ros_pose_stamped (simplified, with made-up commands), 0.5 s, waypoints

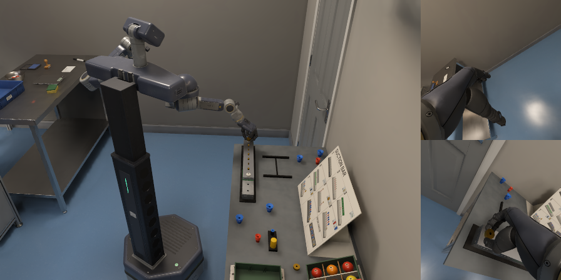R 462 -341 932, 1 1 -100, 40 -92 -1, 17, tips 14 31 124, 24 62 125, 6 64 125, -10 41 59, -21 40 53. L 426 451 1184, 0 -1 -100, -82 -57 0, 96, tips 15 12 123, 21 -106 124, 4 -106 125, -13 -107 122, -28 -104 102. Base. Camera -975 -1103 2023, 67 48 -56, 57 -82 -2
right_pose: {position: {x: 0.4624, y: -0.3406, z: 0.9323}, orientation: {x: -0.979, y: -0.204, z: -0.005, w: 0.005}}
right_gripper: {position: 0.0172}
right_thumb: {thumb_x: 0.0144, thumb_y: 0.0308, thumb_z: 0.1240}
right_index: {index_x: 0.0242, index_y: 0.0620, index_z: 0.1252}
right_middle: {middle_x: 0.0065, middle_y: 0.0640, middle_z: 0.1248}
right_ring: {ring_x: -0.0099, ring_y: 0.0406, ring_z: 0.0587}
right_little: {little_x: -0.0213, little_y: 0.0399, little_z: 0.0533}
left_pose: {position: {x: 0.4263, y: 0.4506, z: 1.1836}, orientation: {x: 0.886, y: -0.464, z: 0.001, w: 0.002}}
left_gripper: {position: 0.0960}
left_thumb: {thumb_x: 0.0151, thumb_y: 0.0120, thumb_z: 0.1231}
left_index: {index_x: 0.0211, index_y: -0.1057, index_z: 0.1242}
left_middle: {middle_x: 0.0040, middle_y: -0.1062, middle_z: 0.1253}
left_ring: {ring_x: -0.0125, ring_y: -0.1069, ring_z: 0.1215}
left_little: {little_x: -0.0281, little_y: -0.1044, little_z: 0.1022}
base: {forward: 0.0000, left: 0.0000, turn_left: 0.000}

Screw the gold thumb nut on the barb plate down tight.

right_pose: {position: {x: 0.4639, y: -0.3416, z: 0.9324}, orientation: {x: -0.971, y: 0.237, z: -0.002, w: 0.003}}
right_gripper: {position: 0.0025}
right_thumb: {thumb_x: 0.0173, thumb_y: 0.0439, thumb_z: 0.1200}
right_index: {index_x: 0.0229, index_y: 0.0550, index_z: 0.1230}
right_middle: {middle_x: 0.0061, middle_y: 0.0569, middle_z: 0.1222}
right_ring: {ring_x: -0.0099, ring_y: 0.0421, ring_z: 0.0558}
right_little: {little_x: -0.0212, little_y: 0.0408, little_z: 0.0520}
left_pose: {position: {x: 0.4257, y: 0.4508, z: 1.1838}, orientation: {x: 0.886, y: -0.464, z: 0.001, w: 0.002}}
base: {forward: -0.0001, left: 0.0001, turn_left: 0.000}
